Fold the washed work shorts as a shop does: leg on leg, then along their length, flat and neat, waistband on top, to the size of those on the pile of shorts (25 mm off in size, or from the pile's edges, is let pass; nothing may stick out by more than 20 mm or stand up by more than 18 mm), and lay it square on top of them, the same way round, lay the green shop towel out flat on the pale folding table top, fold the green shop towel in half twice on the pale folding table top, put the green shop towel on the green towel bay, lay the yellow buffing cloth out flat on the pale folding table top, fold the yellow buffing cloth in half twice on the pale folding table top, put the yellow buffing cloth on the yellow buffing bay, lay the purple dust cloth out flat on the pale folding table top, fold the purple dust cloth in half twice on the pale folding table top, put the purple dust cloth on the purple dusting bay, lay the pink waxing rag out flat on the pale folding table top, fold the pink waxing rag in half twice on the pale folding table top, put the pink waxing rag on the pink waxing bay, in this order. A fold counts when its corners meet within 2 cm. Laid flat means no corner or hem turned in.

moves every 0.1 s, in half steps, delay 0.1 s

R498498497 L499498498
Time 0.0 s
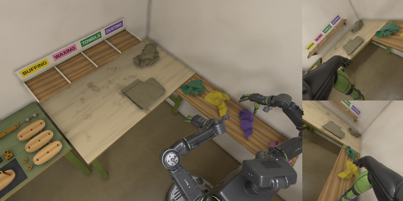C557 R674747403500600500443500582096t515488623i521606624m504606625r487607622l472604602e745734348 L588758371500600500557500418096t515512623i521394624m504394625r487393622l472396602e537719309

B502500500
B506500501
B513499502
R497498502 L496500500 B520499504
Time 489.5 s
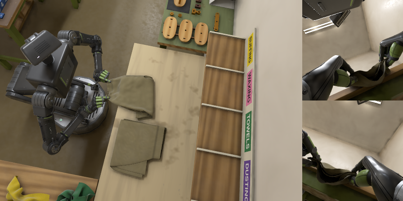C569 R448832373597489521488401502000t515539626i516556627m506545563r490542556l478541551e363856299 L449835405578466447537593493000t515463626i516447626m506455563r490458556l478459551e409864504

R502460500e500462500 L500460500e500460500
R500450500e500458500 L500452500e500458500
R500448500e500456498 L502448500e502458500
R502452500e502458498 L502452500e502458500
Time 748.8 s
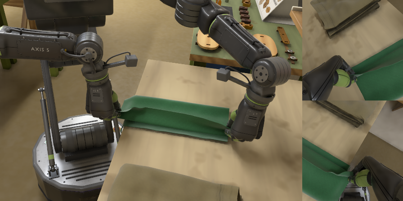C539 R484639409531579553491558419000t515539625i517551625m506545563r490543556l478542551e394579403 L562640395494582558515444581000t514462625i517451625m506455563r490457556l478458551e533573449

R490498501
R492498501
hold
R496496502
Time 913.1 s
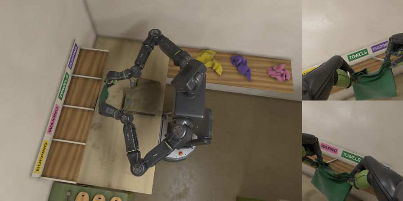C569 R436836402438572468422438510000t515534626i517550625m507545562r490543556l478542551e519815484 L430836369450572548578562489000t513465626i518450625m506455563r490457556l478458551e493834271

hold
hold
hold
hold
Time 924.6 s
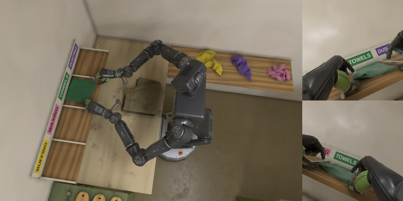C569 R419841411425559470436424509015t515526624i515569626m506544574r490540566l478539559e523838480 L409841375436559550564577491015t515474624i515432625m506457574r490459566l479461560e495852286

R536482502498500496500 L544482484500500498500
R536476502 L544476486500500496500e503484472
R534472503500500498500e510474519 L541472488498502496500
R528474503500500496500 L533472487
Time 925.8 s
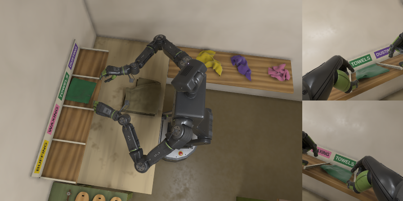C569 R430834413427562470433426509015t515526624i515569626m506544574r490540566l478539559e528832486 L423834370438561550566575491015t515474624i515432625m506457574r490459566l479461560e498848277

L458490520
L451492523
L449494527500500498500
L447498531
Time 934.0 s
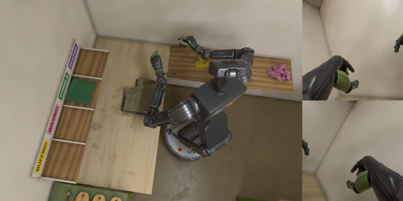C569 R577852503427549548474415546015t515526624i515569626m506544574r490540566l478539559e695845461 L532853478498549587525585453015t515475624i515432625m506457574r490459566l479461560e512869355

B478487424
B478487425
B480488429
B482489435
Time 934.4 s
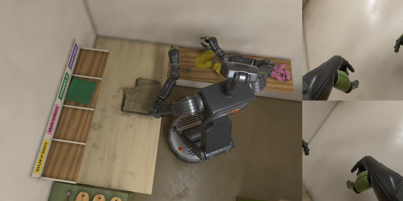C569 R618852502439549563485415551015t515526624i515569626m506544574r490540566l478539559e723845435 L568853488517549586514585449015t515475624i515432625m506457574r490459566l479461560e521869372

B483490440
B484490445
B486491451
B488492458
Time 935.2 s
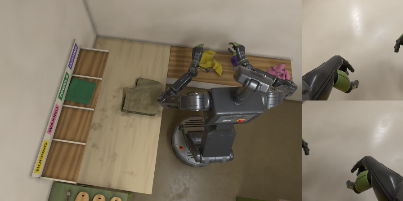C569 R662852490458549576498415553015t515526624i515569626m506544574r490540566l478539559e747845398 L610853489539549578501585447015t515475624i515432625m506457574r490459566l479461560e536869389

hold
hold
hold
hold
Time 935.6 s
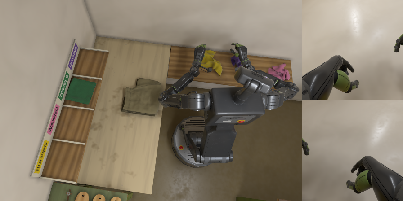C569 R664852489458549577499415553015t515526624i515569626m506544574r490540566l478539559e747845397 L612853489539549578500585447015t515475624i515432625m506457574r490459566l479461560e536869389

hold
hold
hold
hold
R499504490496500498500t500496500i500503500 L496504496496502504500t500504500i500496500
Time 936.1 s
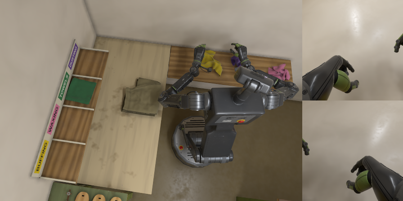C569 R664852489458549577499415553015t515526624i515569626m506544574r490540566l478539559e747845397 L612853488539549578500585447015t515475624i515432625m506457574r490459566l479461560e536869389

R498512480493498493500t500491500i500508500 L495510491491504507500t500511500i500489500
R499518470491498491500 L493516487487504511500t500510500
R499522466487498489500 L491520485482506514500
R498530460485498486500 L490524483478508516500
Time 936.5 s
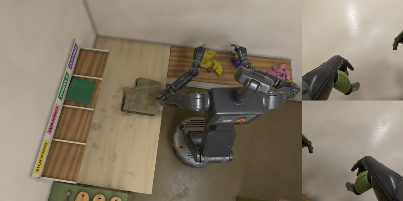C569 R664855486460554574495418557025t515519624i516575626m506544574r490540566l478539559e749843395 L611856487539555574495581442028t515483624i515423626m506457574r490459566l479461560e532865391

R499532454483498486500 L485528484476508518500
R497534451481498486500 L483528486476508520500
R497532453484498484500 L483524486476508520500
R495532453484496484500 L485526484474508519500
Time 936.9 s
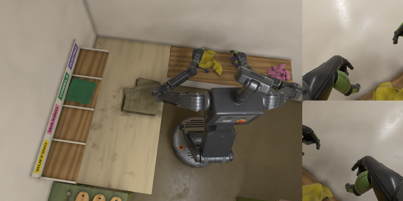C569 R664862476465566566487426566028t515517624i515577626m506544574r490540566l478539559e752840393 L608863484534571561482569430032t515485624i515421625m506457574r490459566l479461560e523855395

R495532453482496484500 L489530485474508519500
R495530451482498484500e506486503 L491532485476508518500
R497530451484498484500 L491532485476508518500
R497532453483498486500 L491532485474508519500
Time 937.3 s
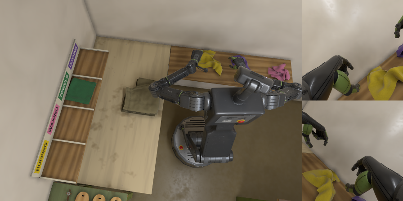C569 R663871465473579555476439576028t515517624i515577626m506544574r490540566l478539559e754837392 L605871480525587543468550419032t515485624i515421625m506457574r490459566l479461560e519844400

R497532453481498486500 L493532485474508519500
R498530456483498486500 L495530487478508516500
R500526460485498486500 L495524489480508514500
R499520468489498491500 L493518489485506513500
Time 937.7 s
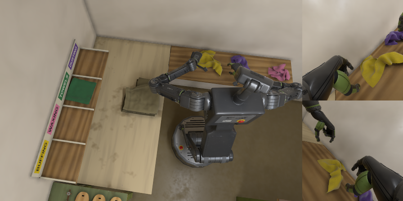C569 R663878456480587546470450581028t515517624i515577626m506544574r490540566l478539559e753838392 L603878477516595528458532415032t515485624i515421625m506457574r490459566l479461560e519840404

R498514478493498493500 L493512491489504509500
R497508486494498495500 L497506494493502505500
hold
L500498498
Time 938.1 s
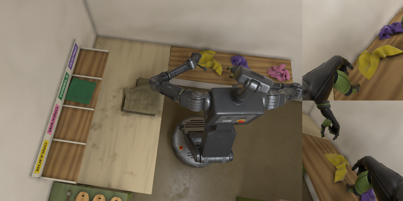C569 R663881451484591540466458584028t515517624i515577626m506544574r490540566l478539559e753838392 L602881475510598519454521414032t515485624i515421625m506457574r490459566l479461560e519838406

hold
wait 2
R496502500502506502500t500503500i500497500 L502502500500502500500t500495500i500505500
R492504499506512505500t500508499i500492499m500500499r500500499l501500499 L504504502498504502500
R488506497507516507500t500503500i500497500m500499500r500501500l501500501e479534508 L506508505496506502500t500497500i500502500e505492513
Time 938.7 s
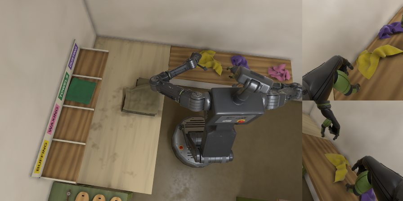C569 R663882451485590540468457584027t515518624i515576626m506544574r490540566l478539559e753839392 L602881475510598518453521414030t515484624i515422626m506457574r490459566l479461560e519838407

R486508497507520509500t500507499i500493499m500500499r500500499l501500500 L508512505496508502500t500493499i500506499m500500499r500500499l500500499
R482514496509524511500t500501500i500498500m500500501r500500501l500500501 L507514507496510504500t500498500i500503500r500501500
R482514498511526511500t500499500i499501500 L507516509496512504500t501493499i501508499m500500498r500500498l500500498
R484516496511526511500m500500501 L509516509496512504500t500502500i500498500m500500501r500500501l500500501
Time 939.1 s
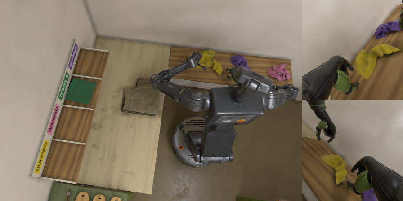C569 R659884451485586548486450585017t515524624i516569625m506544574r490540566l479539559e745851393 L604885477509599514447516417021t515478624i515428625m506457573r490460566l479461559e522836410

R484516496511526511500 L509516509496512504500r500500501l500500501
R482518496511526511500 L507516509496512504500
R482518498509526511500e448550497 L507516507496510502500
R484516498509528511500 L507518507496510502500
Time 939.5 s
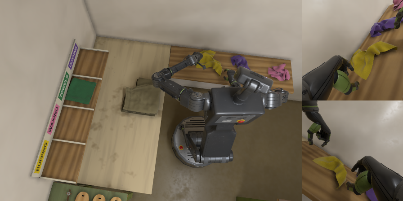C569 R656888451488581557507443582021t515522624i515572625m506544574r490540566l479539560e735863391 L605889479507599510439512422023t515479624i515426625m506457574r490460566l478461560e524836413

R486516499511528511500 L509518507496512504500
R486518499511526511500 L510518505496512504500
R488520499511526509500 L510516505496510504500
R488520499511526507500 L510518505496512504500
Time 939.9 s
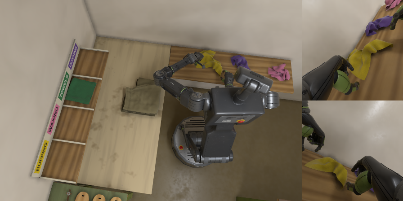C569 R653892451493576564525439575021t515522624i515572625m506544574r490540566l479539560e726870389 L607893481506600506433508426023t515480624i515426625m506457575r490460566l478461560e527836416

R488522501514528505500e440530496 L509522507498512504500
R487522505514528503500 L507524507498512504500
R487522507514528503500e435528485 L508524505498512504500
R487522509514526503500e432530473 L508524503498512504500
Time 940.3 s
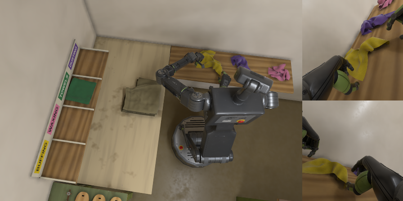C569 R651896452504570572542434562021t515522624i515572625m506544574r490540566l479539560e714877388 L609898482503600503427504432023t515480624i515426625m506457575r490460566l478461560e530836419

R489522509514526503500e431528469 L508524501498512504500
R495520512512524501500e438520474 L504522498498510502500
R499520512510518501500 L504520498498508502500
R503518510506510503500 L502516498
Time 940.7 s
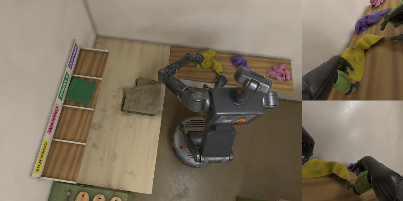C569 R649901455517563576554430546021t515522624i515572625m506544574r490540566l479539560e700883382 L610903483501600500421501439023t515480624i515426625m506457575r490460566l478461560e534837421

R507516511 L502512500
R509512509500500500500 L502506500
R510508505 L502504498
R506504503
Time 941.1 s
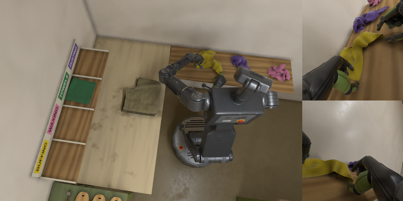C569 R650905458520561577557429542021t515522624i515572625m506544574r490540566l479539560e697883382 L610907483501600500420501440023t515480624i515426625m506457575r490460566l478461560e535839421

R502500500
hold
hold
R504498500
R506498503 L502500500
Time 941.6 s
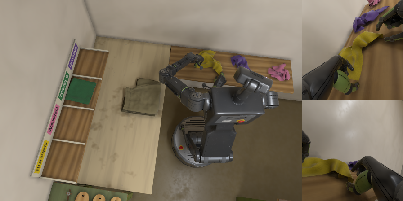C569 R651906458520561577557429542021t515522624i515572625m506544574r490540566l479539560e697883382 L610907483501600500420501440023t515480624i515426625m506457575r490460566l478461560e535839421

R510498505 L502502500
R511500509 L502504498500502502500
R513500509 L502506496
R513500509 L502506498
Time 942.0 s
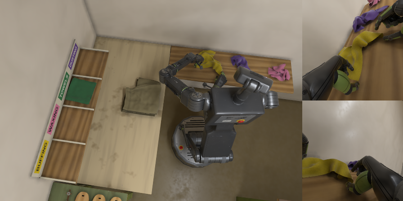C569 R653906460520561577557429542021t515522624i515572625m506544574r490540566l479539560e699882383 L610908483500600500419500441023t515480624i515426625m506457575r490460566l478461560e536839422

R511498507 L502506498
R511498507 L502504498e504496504
R510498505498498500500 L502504498
R508498505
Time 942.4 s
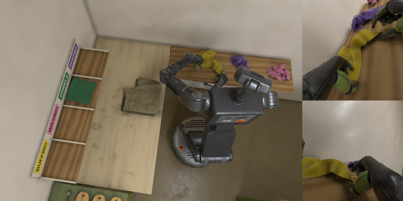C569 R655906462520561577557429542021t515522624i515572625m506544574r490540566l479539560e700882383 L610910483500600500420500441023t515480624i515426625m506457575r490460566l478461560e537839422

R506500503
hold
hold
hold
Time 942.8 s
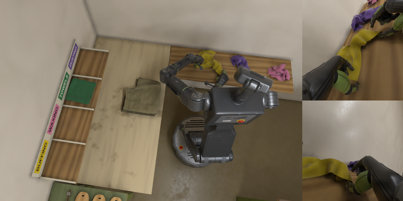C569 R656906463519562576556429543021t515522624i515572625m506544574r490540566l479539560e701882383 L611910483500600500419500441023t515480624i515426625m506457575r490460566l478461560e537839422

Rt500505500i500495500
hold
Ri500495500
Rt500503500i500495500
Rt500503500i500495500
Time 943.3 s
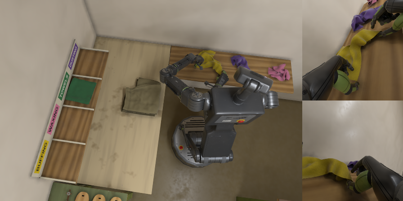C569 R656906463519562576556429543014t515526624i515567625m506544574r490540566l479539560e701882383 L611910483500600500419500441023t515480624i515426625m506457575r490460566l478461560e537839422

Ri500495500
Rt500503500i501495500
Rt500503500i501495500
Rt500503500i501495500
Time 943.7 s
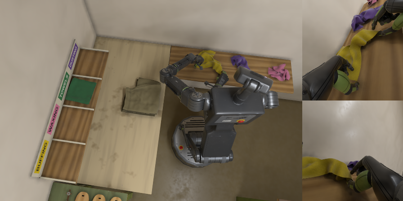C569 R656906463519562576556429543007t515530624i516561626m506544574r490540566l479539560e701882383 L611910483500600500419500441023t515480624i515426625m506457575r490460566l478461560e537839422

Rt500503500i500495500
Rt500503500i500495500
Rt500504500i501494500
Rt500498500i501494499
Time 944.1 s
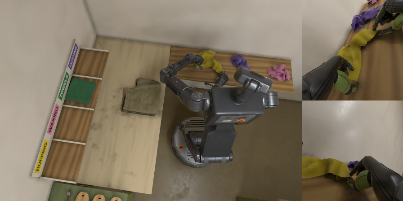C569 R656906463519562576556429543001t515533624i516555626m506544574r490540566l479539560e701882383 L611910483500600500419500441023t515480624i515426625m506457575r490460566l478461560e537839422

R500500498i501494498
Rt500501500i500498499
R500500498t500507499i500496499m500500499r500500499l500500499
R500500498t501512497i501493497m500500497r500500497l500500497
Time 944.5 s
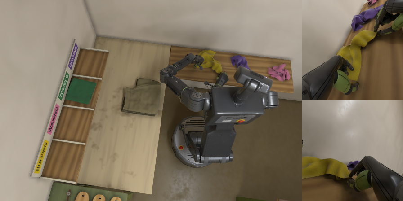C569 R656906463519562576556429543000t515533624i517549625m506544574r490540566l479539560e701882383 L611910483500600500419500441023t515480624i515426625m506457575r490460566l478461560e537839422

R500500498t501511497i502491497
R500500498t501510497i502491496m500500497r500500497l501500497
R500500498m500500497r500500497l501501498
Rt501510497i501491496m500500497r500500497l501501498
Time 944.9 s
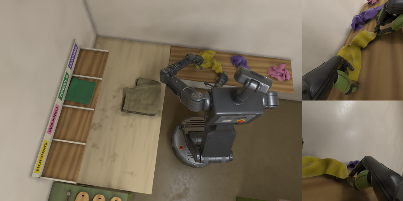C569 R656907463519562576556429543000t515537624i518548625m506544571r490540563l479540556e701882383 L611910483500600500419500441023t515480624i515426625m506457575r490460566l478461560e537839422

R500500498m500500497r500500497l500500498
Rm500500497r500500497l500500498
Rm500500497l500500498
Rm500500497r500501497l500501498
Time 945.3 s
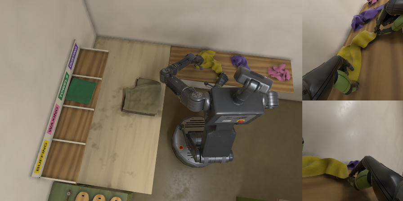C569 R655907463519562576556429543000t515538623i518548625m506544567r490540559l479540554e700882383 L611910483500600500419500441023t515480624i515426625m506457575r490460566l478461560e537839422

Rm500500497l500501498
Rm500501498
Rm500501498r499501499l500501499
hold
Rr500502499
hold
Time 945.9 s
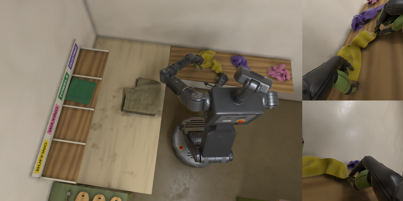C569 R655907463519562576556429543000t515538623i518548625m506545563r490542556l478542551e700882383 L611910483500600500419500441023t515480624i515426625m506457575r490460566l478461560e537839422

hold
hold
hold
R502498498
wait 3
L500500498
hold
L502502498
L502502498
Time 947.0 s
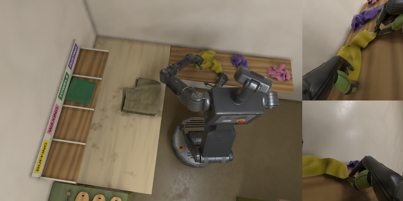C569 R656907463519562576556429543000t515538623i518548625m506545563r490543556l478542551e701882383 L610910483500600500419500441023t515480624i515426625m506457575r490460566l478461560e537839422

hold
L500502498
hold
hold
Li499499501
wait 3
Li500498500
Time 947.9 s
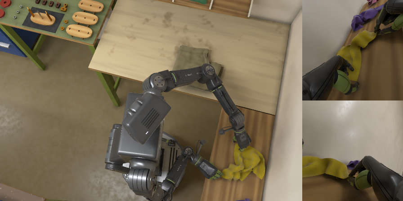C569 R571904293573562470534429438000t515538623i518548625m506545563r490543556l478542551e486879260 L598908334500600500453500588023t515480624i515427626m506457574r490460566l478461560e548837416

Lt500496500i500506500
hold
Lt500496500
Lt500497501i501507500
Lt500497501i501507500
Lt500496500i501507500
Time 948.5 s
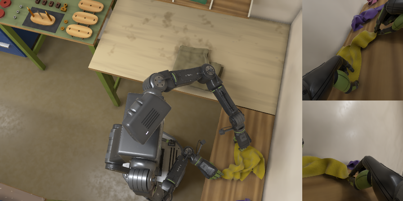C569 R571904293573562470534429438000t515538623i518548625m506545563r490543556l478542551e486879260 L598908334500600499453501588016t515475624i515432626m506457574r490460566l478461560e548837416

Lt500494500i501507500
Lt500494500i501507500
L496502502t500495500i501508500
Lt500494499i501508499
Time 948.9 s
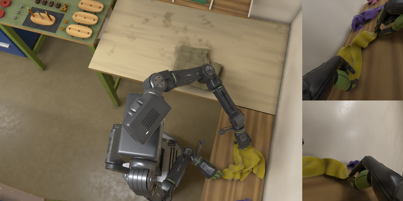C569 R571904293573562470534429438000t515538623i518548625m506545563r490543556l478542551e486879260 L598908334500600499453501588005t515469625i516441626m506457575r490460566l478461560e548837416

Lt500494500i501508499
Li501507499
Lt500496500i501506499
Lt499494500i500505499
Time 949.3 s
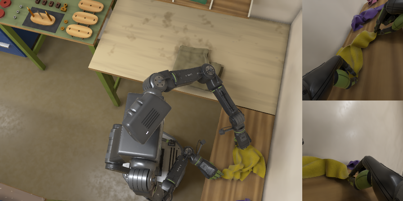C569 R571904293573562470534429438000t515538623i518548625m506545563r490543556l478542551e486879260 L598908334500600500453500588000t515463625i517448626m506457575r490460566l478461560e548837416

L498502500t500494500
Lt500493499
Lt500491499
Lt500494498i500501500
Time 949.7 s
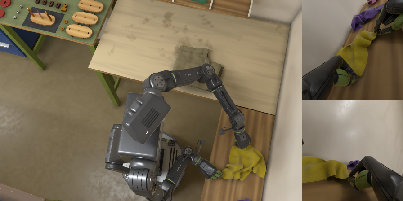C569 R571904293573562470534429438000t515538623i518548625m506545563r490543556l478542551e486879260 L598908334500600500453500588000t515461626i517450625m506457575r490460566l478461560e548837416

L498502500t501489496i501506498m500500498r500500498l501500498
Lt501484494i502513495m500500497r500500497
L498500500t501484495i502514495m500500497r500500497l501500497
Lm500500497r500500497
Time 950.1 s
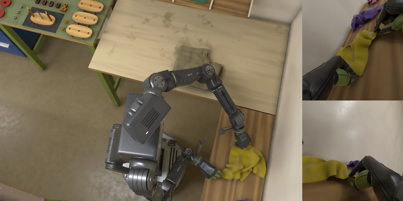C569 R571904293573562470534429438000t515538623i518548625m506545563r490543556l478542551e486879260 L598908334500600500453500588000t515458625i517449625m506457573r490460564l479461558e548837416

Lm500500497r500500497l501500497
L498502500m500500497r500500497
Lm500500497r500500497l500500498
Lm500500497r500499497l500500498
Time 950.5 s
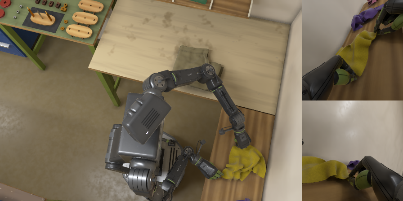C569 R571904293573562470534429438000t515538623i518548625m506545563r490543556l478542551e486879260 L598908334500600500453500588000t514458625i517451625m506457569r490460560l480461555e548837416

Lm500500497l500500498
Lm500500497r500499498l500499498
Lr500499498
L498500500m500499498
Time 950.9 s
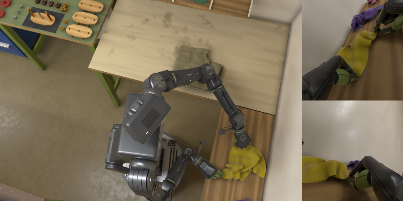C569 R571904293573562470534429438000t515538623i518548625m506545563r490543556l478542551e486879260 L598908334500600500453500588000t514458625i517451625m506456565r490459558l479460552e548837416

Lr499499499l500499499
Lm500499499r499499499
Ll500499499
Lr500499499
Ll500499500
R498496500 L498498502
R498490498 L496494504
R498484498502498502500 L494488506i502513495
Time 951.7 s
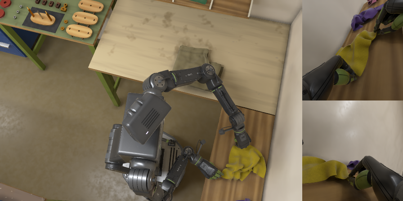C569 R571904293573562470534429438000t515538623i518548625m506545563r490543556l478542551e486879260 L598908335500600500453500588000t514458625i517451625m506455563r490457556l478458551e548837416

R498478500502496504500 L494480506
R498472502502496504500 L494474508
R498470500502496504500 L494474506
R500474500 L494478506500498500500
